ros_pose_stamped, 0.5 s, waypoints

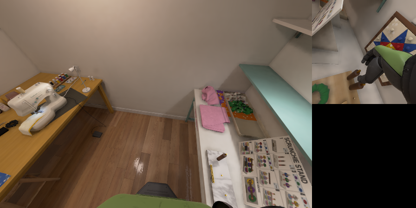R -8 -745 920, 0 0 -100, 65 -76 0, 45, tips 15 17 124, 24 76 126, 6 77 125, -10 40 66. Base. Head 5 48. Camera 128 6 1652, 67 6 -74, 9 -100 0
pose: {position: {x: -0.0083, y: -0.7454, z: 0.9197}, orientation: {x: -0.937, y: -0.348, z: -0.001, w: 0.001}}
gripper: {position: 0.0448}
thumb: {thumb_x: 0.0149, thumb_y: 0.0169, thumb_z: 0.1241}
index: {index_x: 0.0238, index_y: 0.0765, index_z: 0.1255}
middle: {middle_x: 0.0059, middle_y: 0.0769, middle_z: 0.1250}
ring: {ring_x: -0.0098, ring_y: 0.0404, ring_z: 0.0661}
base: {forward: 0.0000, left: 0.0000, turn_left: 0.000}
head: {pan: 0.086, tilt: 0.837}

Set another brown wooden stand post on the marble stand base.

pose: {position: {x: -0.0079, y: -0.7445, z: 0.8857}, orientation: {x: -0.937, y: -0.348, z: -0.001, w: 0.001}}
gripper: {position: 0.0449}
thumb: {thumb_x: 0.0149, thumb_y: 0.0165, thumb_z: 0.1241}
index: {index_x: 0.0238, index_y: 0.0764, index_z: 0.1256}
middle: {middle_x: 0.0059, middle_y: 0.0771, middle_z: 0.1252}
ring: {ring_x: -0.0098, ring_y: 0.0404, ring_z: 0.0662}
base: {forward: -0.0001, left: 0.0000, turn_left: 0.000}
head: {pan: 0.087, tilt: 0.840}
